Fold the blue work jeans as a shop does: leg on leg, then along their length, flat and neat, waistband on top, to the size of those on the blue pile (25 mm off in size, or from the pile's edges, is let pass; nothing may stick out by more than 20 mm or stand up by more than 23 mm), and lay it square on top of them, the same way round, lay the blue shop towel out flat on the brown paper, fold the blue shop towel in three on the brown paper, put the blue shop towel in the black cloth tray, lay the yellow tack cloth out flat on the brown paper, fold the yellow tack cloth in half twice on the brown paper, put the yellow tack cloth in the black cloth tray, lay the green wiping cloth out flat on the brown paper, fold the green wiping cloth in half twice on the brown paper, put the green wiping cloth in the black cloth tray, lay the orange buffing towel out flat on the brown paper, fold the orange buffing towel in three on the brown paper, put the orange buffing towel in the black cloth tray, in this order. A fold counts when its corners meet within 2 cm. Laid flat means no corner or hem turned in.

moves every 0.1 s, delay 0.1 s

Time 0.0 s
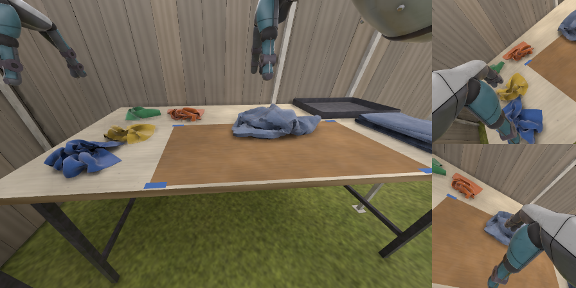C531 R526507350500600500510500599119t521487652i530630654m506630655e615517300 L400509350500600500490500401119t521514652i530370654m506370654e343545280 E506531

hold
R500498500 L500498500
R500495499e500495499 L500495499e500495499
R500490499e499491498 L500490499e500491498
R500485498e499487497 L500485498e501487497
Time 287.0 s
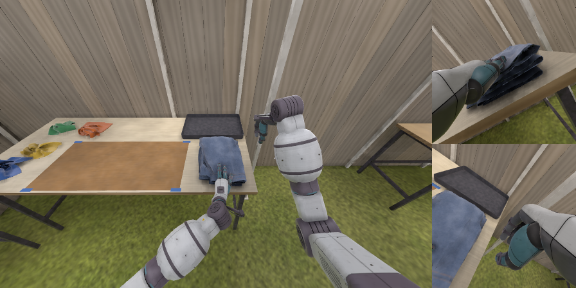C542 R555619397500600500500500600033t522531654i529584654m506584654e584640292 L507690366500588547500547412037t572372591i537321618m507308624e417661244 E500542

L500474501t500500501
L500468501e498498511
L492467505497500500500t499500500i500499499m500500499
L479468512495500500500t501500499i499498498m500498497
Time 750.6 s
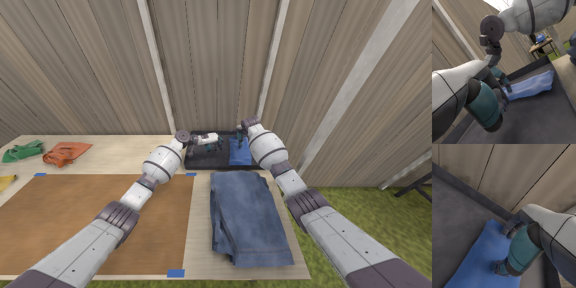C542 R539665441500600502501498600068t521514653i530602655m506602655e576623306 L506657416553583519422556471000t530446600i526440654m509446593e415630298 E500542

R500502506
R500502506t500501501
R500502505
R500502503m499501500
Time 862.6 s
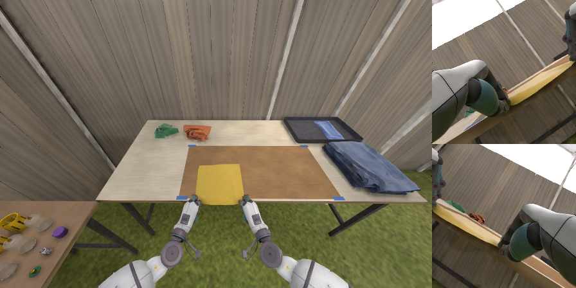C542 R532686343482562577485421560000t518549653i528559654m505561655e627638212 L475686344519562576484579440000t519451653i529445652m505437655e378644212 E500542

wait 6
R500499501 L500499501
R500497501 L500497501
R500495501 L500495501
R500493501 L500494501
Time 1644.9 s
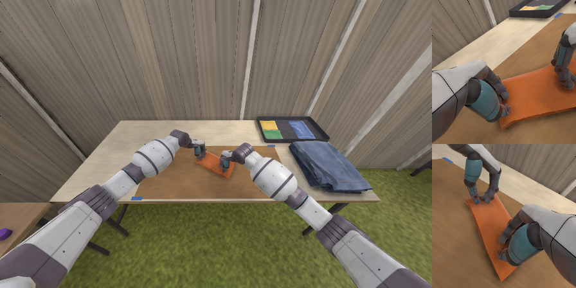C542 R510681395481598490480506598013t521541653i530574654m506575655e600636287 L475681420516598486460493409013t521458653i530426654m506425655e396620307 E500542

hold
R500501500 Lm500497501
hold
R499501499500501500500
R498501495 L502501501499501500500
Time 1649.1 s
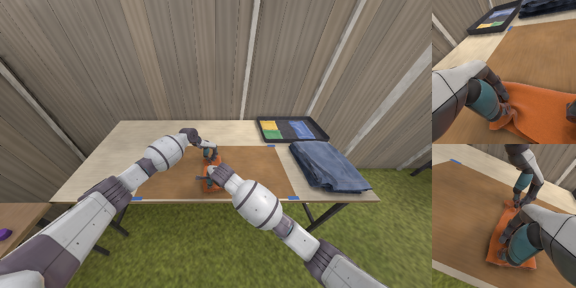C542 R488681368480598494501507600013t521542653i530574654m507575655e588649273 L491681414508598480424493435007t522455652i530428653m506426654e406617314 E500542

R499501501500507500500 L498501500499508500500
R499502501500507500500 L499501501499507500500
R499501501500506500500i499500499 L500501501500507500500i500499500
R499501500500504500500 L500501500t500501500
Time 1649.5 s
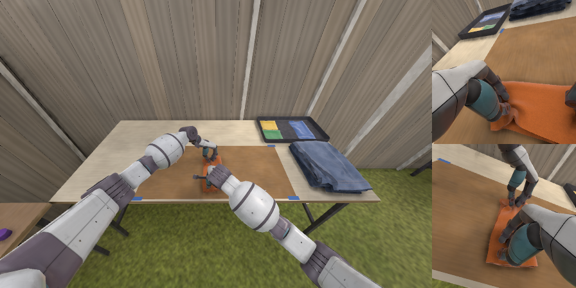C542 R488681368479598496511506599013t521541653i531575655m506574654e585651272 L490681414506598479417493445007t522455652i530428653m506427654e408616316 E500542

hold
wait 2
Rm500501501
L499499500t500499500i500501500
L499494500
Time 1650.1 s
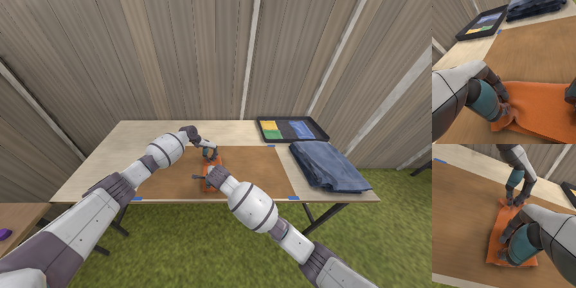C542 R488681368479598497514506599013t521541653i529574654m506574654e584651271 L490681414506598479416493446008t522455652i530427653m506427654e409616316 E500542

L499490500
L498488500500499500500t499504501i500497501m500498500
L497488499500497500500i500497501
L495489498500495500500
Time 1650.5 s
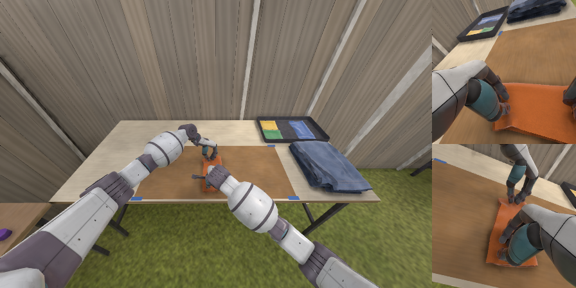C542 R488681368479598497514506599013t521541653i529574654m506574655e584651271 L489677414506598479416493446008t522455652i530428654m506426654e407615316 E500542

L493490497500494500500m500500501e485497496
L491492496499493500500
L491494496499493500500
L490498495500494500500
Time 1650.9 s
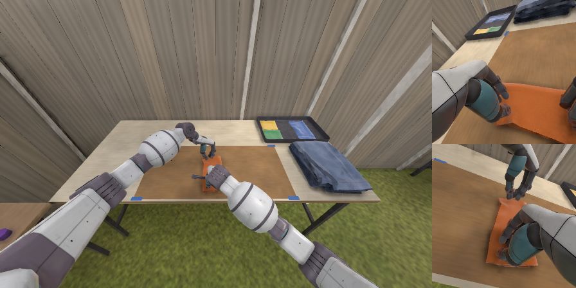C542 R488681368479598497514506599013t521541653i529574654m506574655e584651271 L487672413507598479421493439013t521459653i530425654m506425655e401614314 E500542

L489499494500494500500
Rm501502500 L487500494500494500500
L490500495500494499500
L494501497
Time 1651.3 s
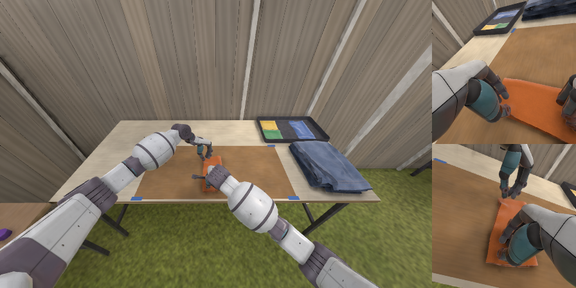C542 R488681368479598497514506599013t521541653i529574654m506574655e584651271 L482671410509598480428493431013t521459653i530425654m506425655e395615310 E500542

hold
hold
Rm499501501
L500502501
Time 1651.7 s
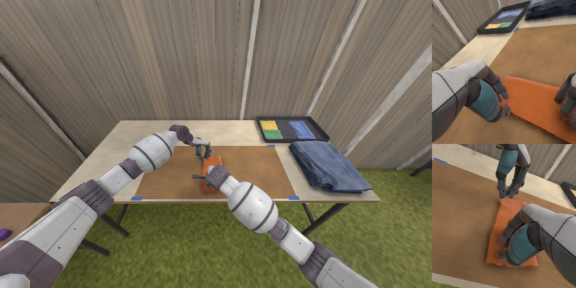C542 R488681368479598497514506599013t521541653i529575654m507575654e584652271 L480672409510598481430493429013t521459653i530425654m506425655e393615308 E500542

Rm499501501 L499506502
L499510502
L500511502
L500510502500500501500
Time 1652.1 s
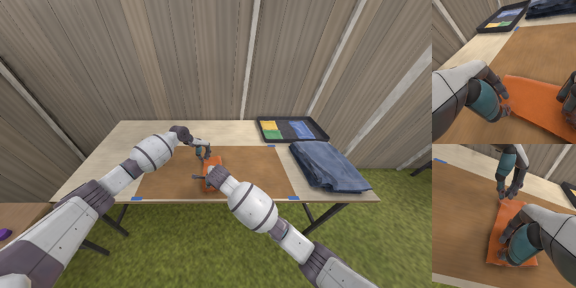C542 R488681368479598497514506599013t521541653i529575654m506575654e584652271 L480674410510598480430493429013t521459653i530425654m506425655e394616309 E500542

L500510502
L500511501
L499511500
L499509500
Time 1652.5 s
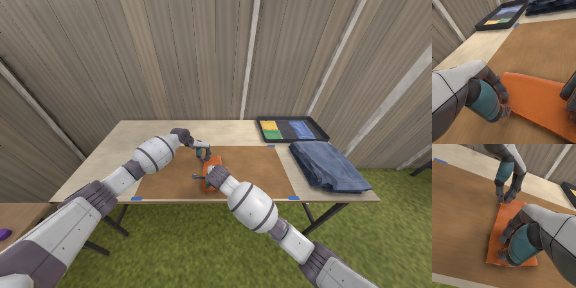C542 R488681368479598497514506599013t521541653i529575654m506575654e584652271 L480678411510598480430493429013t521459653i530425654m506425655e396617309 E500542

L500505501
hold
Rm500500501
hold
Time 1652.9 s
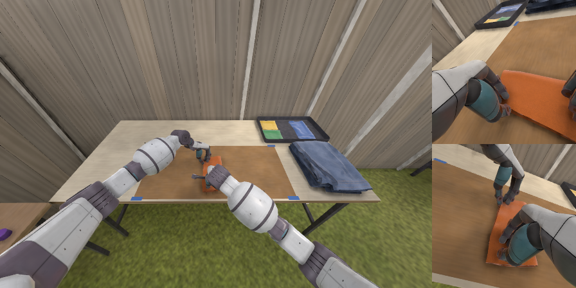C542 R488681368479598497514506599013t521541653i529575654m506575655e584652272 L480681411510598481430493429013t521459653i530425654m506426655e397618308 E500542

hold
L500501501500501500500
L500501503500502500500
L500501505500502500500m500499499
Rm500501500 L500501505500502500500m500498500
L500500505500502500500
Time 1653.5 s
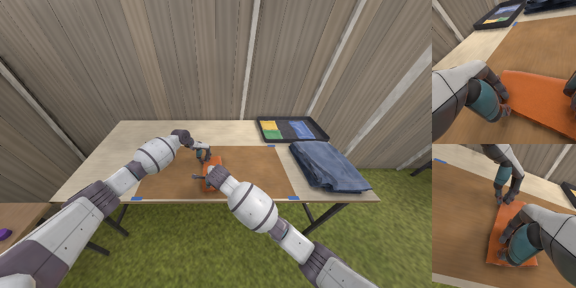C542 R488681368479598497514506599013t521541653i529575654m506574655e584652272 L480681412509598480428493431012t521459653i530425654m506427654e398618309 E500542

L499500505500502500500
Lm500498501
Lm500498501
hold
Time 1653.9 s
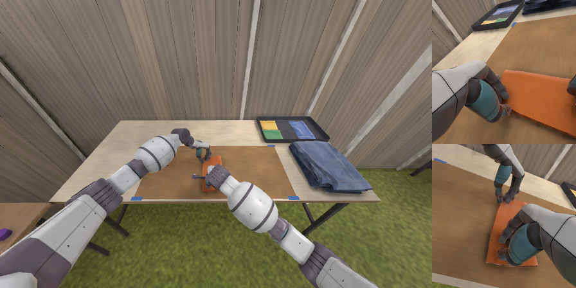C542 R488681368479598497514506599013t521541653i529575654m506575654e584652271 L480681414509598480426493433013t521459653i530425654m506426654e399617311 E500542

hold
hold
R500501501499502500500 L504500502500503500500
R500501501499503500500 L508500502500506500500
R500502501500503500500 L511501502500506500500m499498501
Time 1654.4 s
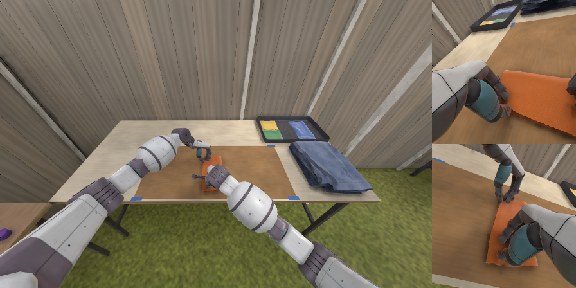C542 R488681369479598497516507599013t521541653i529575654m506575654e583652272 L481681414508598480424493435013t521459653i530425654m506425654e400617311 E500542

R500502500500504500500 L510502502500506500500
R500501498 L508501501500505500500
R499501496500502500500i500500501 L506500498500504500500
R499501494 L503500494
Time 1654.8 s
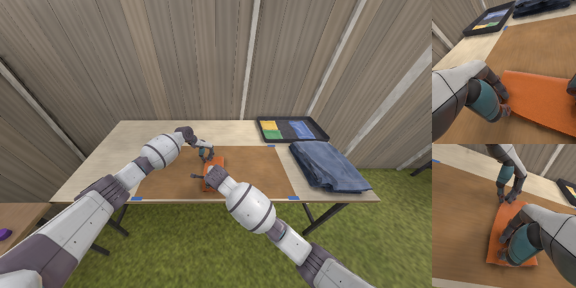C542 R488681368479598498520507598013t522542653i529575654m506575654e581652271 L485681414507598480419493441013t521459653i530425654m505426654e404616314 E500542

R500501491 L501500492m500498501
R500501490 L500501491m501498501
R500502490 L500501490
R500502490i501500499 L500501490m501499501
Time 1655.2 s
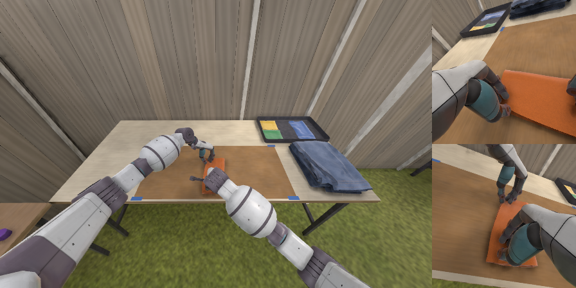C542 R488681365479598498520506598013t522542653i529575655m506576655e582653268 L485681411506598480419493442013t521459653i530425654m506424655e403617313 E500542

R500501490499499500500m500499500 L500501491499500500500e492500496
R500501490 L500500491m500500501
R500502490 L500500491
R500502490 L500501490m500501500
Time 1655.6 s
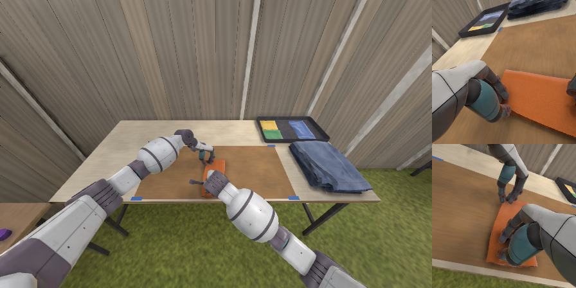C542 R488681360479598498519507598013t522542653i530575654m506575654e583654266 L485681406506598479419493442014t521459653i530425654m506424655e399617310 E500542

R500501491t499499500 L499501491
R500501494 L500501495m499501500
hold
hold
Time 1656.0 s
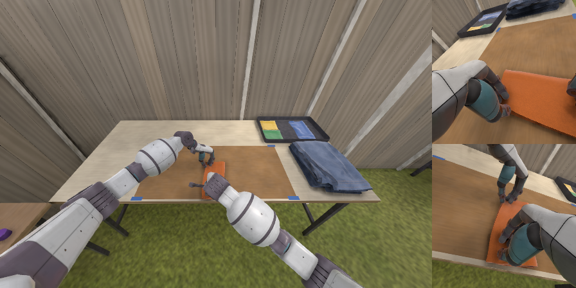C542 R488681357479598497519507598013t521541653i530575654m506575654e584655264 L485681404506598479419493442013t521459653i530425654m506425655e397618308 E500542

L500501500
Lm500499500
R500501499
R500501496500501500500 L499501496
R500501493500503500500e500501495 L499501492
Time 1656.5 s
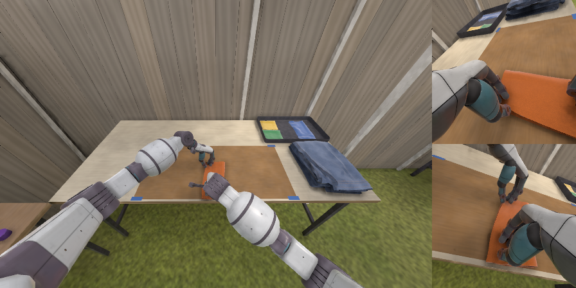C542 R487681357479598497519507598013t521541653i530575654m506575654e584655264 L485681403506598479419493442013t521459653i530425654m505426655e397618308 E500542

R499501491500505500500 L499501490500499500500
R499501490500505500500t500499501 L499500490m501499500
R500502490500504500500 L499501489500499500500
R500501491500504500500t501500500 L499501490500499500500
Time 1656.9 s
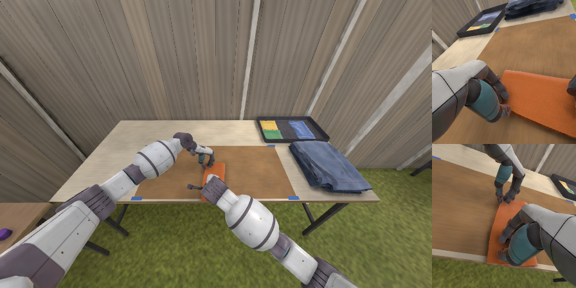C542 R487681354479598499525507597014t521541653i530575654m506575654e583656261 L485681400506598479419493442013t521459653i530425654m506426655e394619306 E500542

R500501491500504500500 L499501490
R499501490499504500500 L498501491499499500500
R499501490499504500500 L498501491
R499501491500504500500 L499501491500499500500m499500500
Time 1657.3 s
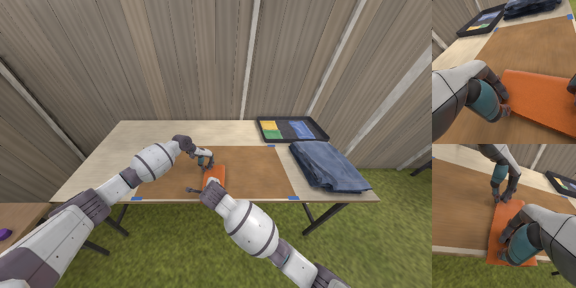C542 R487681350478598500530507595013t522541653i530575654m506575654e581657257 L484681395507598479420493440013t521459653i530425654m506425654e391620303 E500542

R500501494 L500500493
L500501497
hold
hold
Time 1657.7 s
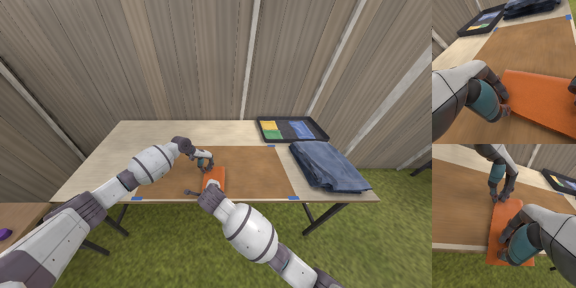C542 R487681348478598501534506594013t522541653i530575654m506575654e580658255 L484681393507598480421493440013t521459653i530425654m505425654e389621301 E500542

Rm500499501
hold
hold
R500498500 L500496501m500499501
R500495500m500500499e501499504 L500492501
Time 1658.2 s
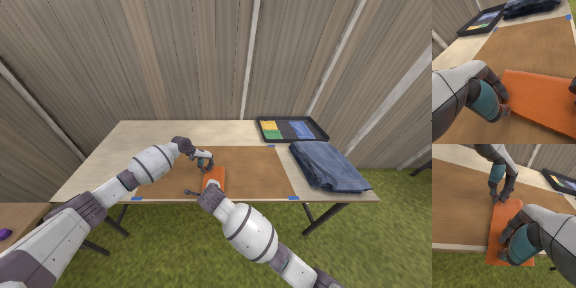C542 R487681348478598501534506594013t522541653i530575654m506574655e580658255 L484681393507598480421493440013t521459653i530425654m505425654e389621301 E500542

R500493500 L500490500
R500493499 L500491500
R499492499m500501500 L500490500m500501499
R499493500 L500491500
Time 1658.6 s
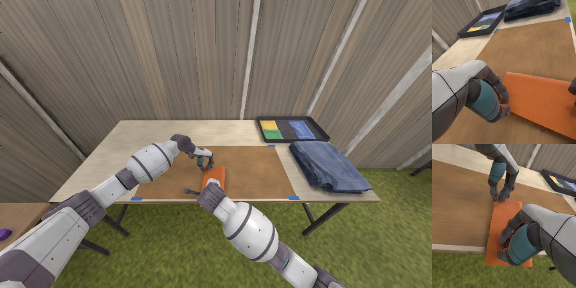C542 R487678347478598501534507594013t522541653i530575654m506574654e580658256 L484677393507598480421493440013t521459653i530425654m505425655e388620301 E500542

R500496500 L500495499
L500498500
L500500500
hold
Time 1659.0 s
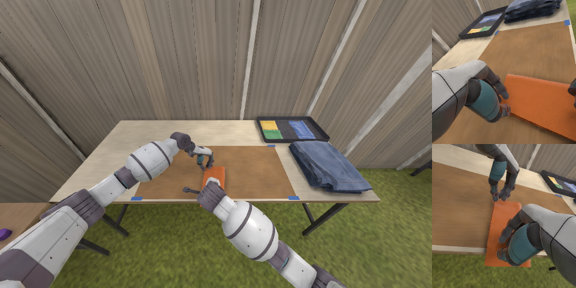C542 R487676347478598501534507594013t522541653i530575654m506575654e580658257 L484674393507598480421493440013t521459653i530425654m505426654e388619302 E500542

hold
R500500500
R500499500
L500500499
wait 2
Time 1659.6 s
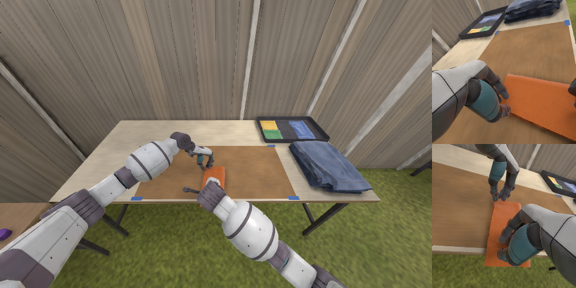C542 R487676347478598501534507594013t522541653i530575654m506575654e580658257 L484674392507598480421493440013t521459653i530425654m505426654e388619302 E500542

hold
R507497496505498500500 L493496492504496497500
R515494493511496500500 L487492484508492494500
R518493490514495501500 L484489479509491492500
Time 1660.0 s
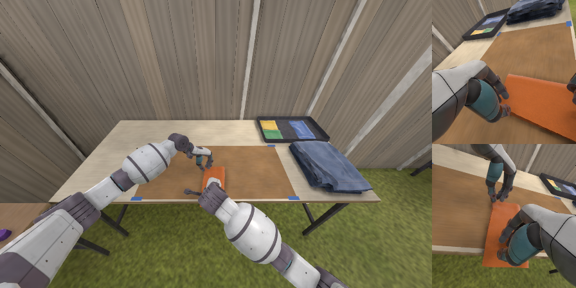C542 R489675346478597505532502595013t522541653i530575654m506575654e582658255 L482673390510598484423497436013t521459653i530425654m505426654e385619298 E500542

R517494490514494501500e539491480 L484488479509491492500e466503462
R518494492514494500500 L484490480509490493500
R517495493513494500500 L486493480509491493500
R514497492513495501500 L489495477510491492500
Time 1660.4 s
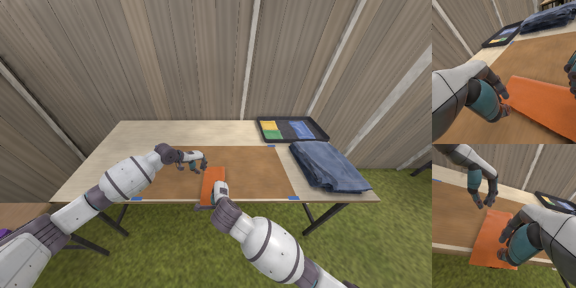C542 R497672343477594524524482595013t522541653i530575654m506575654e598654247 L476668383522598500433515427013t521459653i530425654m505426654e371621282 E500542

R512500490513495501500 L493497471510491492500
R510502488512495501500 L497499466509491492500
R509503488512495501500 L500500465509491492500
R509505489511495501500e521488479 L500502466509491493500
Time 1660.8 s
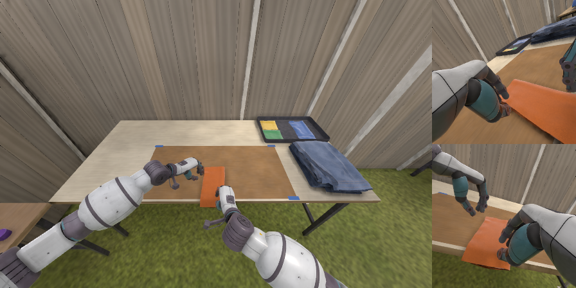C542 R502671340474588538517465592013t522541653i530575654m506575654e610649237 L474667371532593517447533422013t521459653i530425654m505426654e363625262 E500542

R508505489511496500500 L500501467509491494500e504520443
R508504490511496500500 L500501468509491494500
R508505489511496501500 L500503468509492493500
R506505490511496501500 L502505468509491493500
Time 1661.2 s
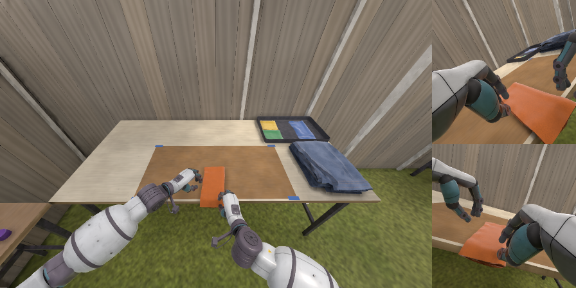C542 R505673335471581551511450586014t522541653i530575654m506575654e618645227 L474667357538586533461547421013t521459653i530425654m505426654e364634238 E500542

R502507490510495500500 L506510467510490493500
R500508490510496500500e504496485 L508514467510490493500
R499509491510496501500 L508516468510490493500
R498509491510496501500 L508517468510490493500
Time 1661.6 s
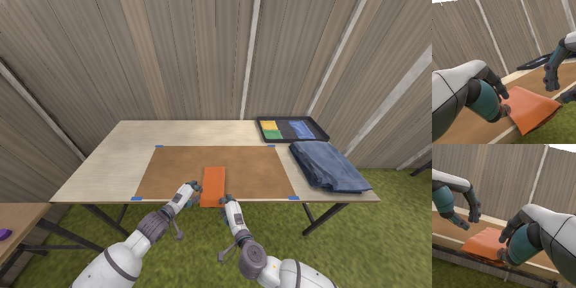C542 R506675332467572560506437578014t522541653i530575654m506575654e622643220 L476670345541576550477562425013t521459653i530425654m505426654e381646207 E500542

R498510490510496500500 L509518467509490494500
R498509490510496500500 L509517467509490494500
R498508491510496501500 L509516468510490493500
R499507494507497501500 L507513476507493495500
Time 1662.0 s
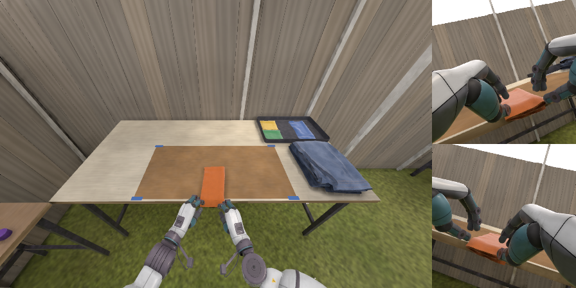C542 R505678328462563568501427568014t522541653i530575654m506575654e621642214 L479677331540564566494573432013t521459653i530425654m505426654e409649177 E500542

R500504498503499500500 L504507489503496498500
L500502499
R499501500500500500500
hold
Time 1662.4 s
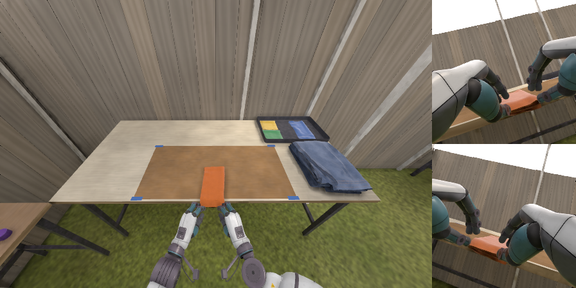C542 R504679327461559571500423564014t522541653i530575654m506575654e622642213 L481679327538559571500577436013t521459653i530425654m505426654e423648166 E500542

R500500499
hold
hold
L500500501
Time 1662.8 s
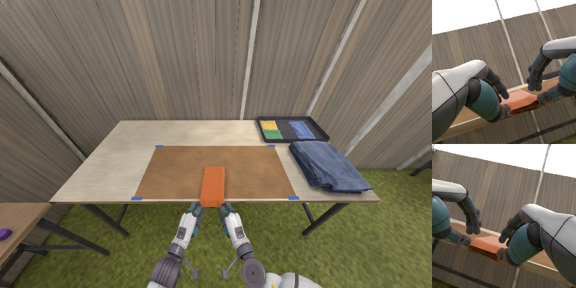C542 R504679327461559571500423564014t522541653i530575654m506575654e621642213 L481679327538559571500576436013t521459653i530425654m505426654e423648167 E500542

hold
hold
Li500497500m500498500
Lt500494500i499494500m501493499
Li499488502m501492500
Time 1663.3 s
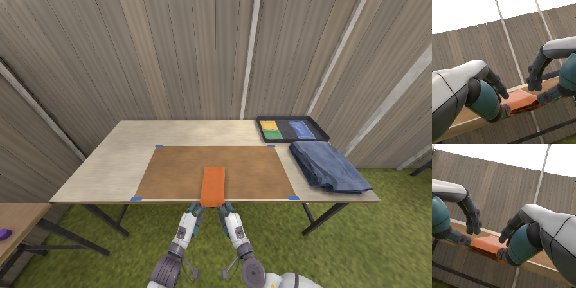C542 R504679327461559571500423564014t522541653i530575654m506575654e621642213 L481679327538559571500576436014t521459653i530424654m505425654e423648167 E500542

Lt500494500i499486502m501487504
Li500486502m500487504
Li500486501m500487503
Li501486500m500486502
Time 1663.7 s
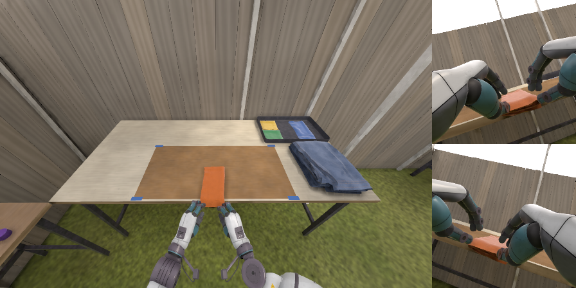C542 R504679327461559571500423564014t522541653i530575654m506575654e622642213 L481679327538559571500576436023t521452653i529408657m506410657e423648167 E500542

Li501486500m500486502
Li501486499m500486501
Li500486499m500486501
Li500486498m500486500
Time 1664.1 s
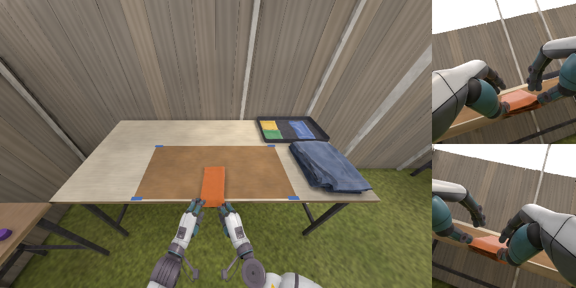C542 R504679327461559571500423564014t522541653i530575654m506575654e622642213 L481679327538559571500576436040t521452653i530390656m506393659e423648167 E500542

Li500486497m500486499
Li501486497m500486499
Rt500507500i499508500m500507499 Li501489497m500487498
Ri499507500 Lt500499500i501493498m500488497
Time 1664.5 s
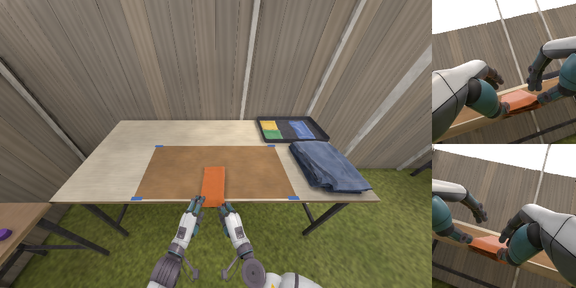C542 R504679327461559571500423564014t522541653i530575654m506575654e622642213 L481679327538559571500576436058t521452653i530372653m506375659e423648167 E500542

Ri499514503m500511503 Li500494498m500490497
Ri500514502m501513504 Li500496499m500490497
Ri500514502m501513504 Li500497499m500491496
Ri500514501m500514503 Li500497499m500494497
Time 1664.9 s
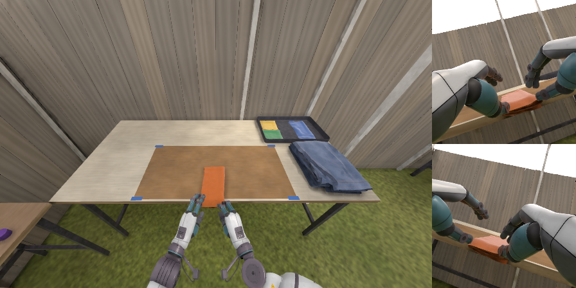C542 R504679327461559571500423564022t522548653i529591656m506589657e622642213 L481679327538559571500576436068t521451653i531365651m506361655e423648167 E500542

Ri500514500m500514502 Li500496499
Ri500514500m500514502 Lt501499499i500497499
Ri501514499m500514501 Li500497499
Ri501514498m500514500
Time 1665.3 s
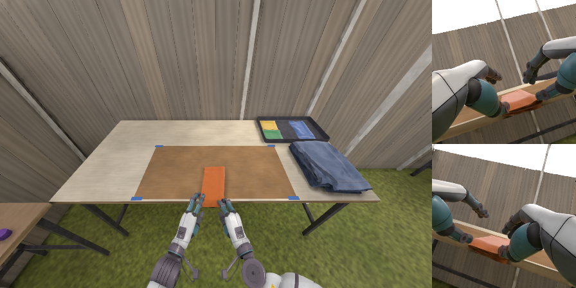C542 R504679327461559571500423564039t522548653i530608657m506606660e622642213 L481679327538559571500576436071t522451653i531362650m506357653e423648167 E500542

Ri501514497m500514499 Lt500499500
Ri500514497m500513499 Lt500499500
Ri500512497m500512498
R500502501i500508498m500511498 L500501500
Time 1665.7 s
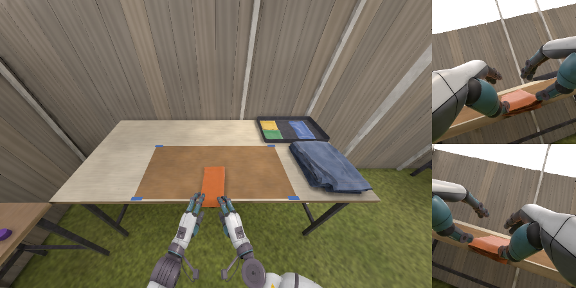C542 R504679327461559571500423564057t522548653i530626654m506624659e622642213 L481679327538559571500576436071t522450652i531359649m506357653e423648167 E500542

R501511503503500500500i500507498m500510497 L501511502503500500500
R501520504505500500500t500501500m500509497 L501522503506500500500
R501525505506500500500t500501499i500505498m499509496 L500527504506500500500
R501525506506500500500i501505498m499509496 L500525506506501500500
